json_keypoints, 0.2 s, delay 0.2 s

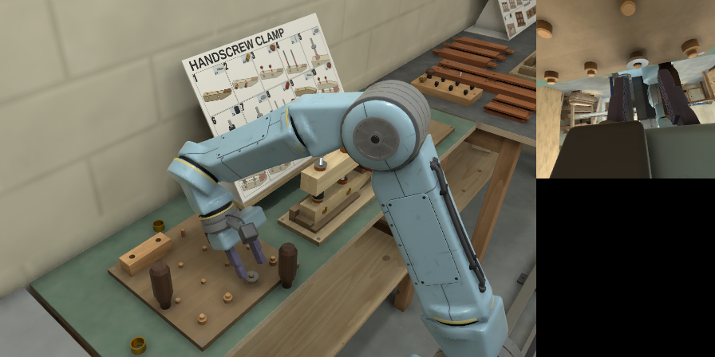R 441 101 52, -50 0 -87, -1 -100 1, 37. Base. Camera 16 533 665, 53 -63 -57, -76 -65 0
{"arm": {"points": [500.9, 100.8, 156.2, 441.2, 129.3, 52.2, 440.6, 72.5, 52.5]}, "base": [0.0, 0.0, 0.000]}

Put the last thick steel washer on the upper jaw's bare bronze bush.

{"arm": {"points": [500.8, 99.8, 145.4, 440.6, 128.3, 41.6, 440.1, 71.5, 41.9]}}
